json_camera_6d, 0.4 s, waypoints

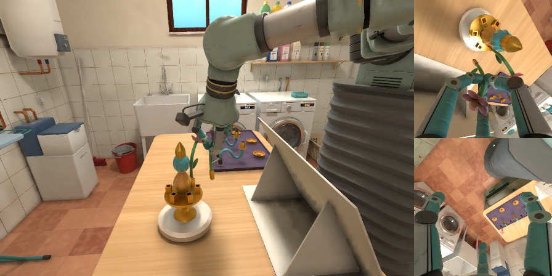R 585 -512 908, 2 93 38, -88 20 -43, 142, tips 0 -82 147, 71 41 147, -71 41 147. L 13 21 501, -9 76 64, -92 -31 23, 2, tips 0 10 144, 8 -5 144, -7 -5 144. Base. Camera 452, -2 -93 -38
{"right": {"position": [0.585, -0.512, 0.908], "rotation": [0.476, 0.322, -0.819, -0.879, 0.195, -0.434], "gripper": 0.142, "thumb": [0.000, -0.082, 0.147], "index": [0.071, 0.041, 0.147], "middle": [-0.071, 0.041, 0.147]}, "left": {"position": [0.013, 0.021, 0.501], "rotation": [-0.369, 0.572, -0.733, -0.925, -0.306, 0.227], "gripper": 0.002, "thumb": [0.000, 0.010, 0.144], "index": [0.008, -0.005, 0.144], "middle": [-0.007, -0.005, 0.144]}, "base": [0.000, 0.000, 0.000]}

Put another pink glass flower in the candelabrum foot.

{"right": {"position": [0.584, -0.512, 0.908], "rotation": [0.476, 0.321, -0.819, -0.879, 0.196, -0.434], "gripper": 0.142, "thumb": [0.000, -0.082, 0.147], "index": [0.071, 0.041, 0.147], "middle": [-0.071, 0.041, 0.147]}, "left": {"position": [-0.037, 0.038, 0.465], "rotation": [-0.496, 0.565, -0.660, -0.865, -0.386, 0.320], "gripper": 0.023, "thumb": [0.000, -0.013, 0.130], "index": [-0.020, 0.012, 0.120], "middle": [0.019, 0.012, 0.121]}, "base": [0.000, 0.000, 0.000]}
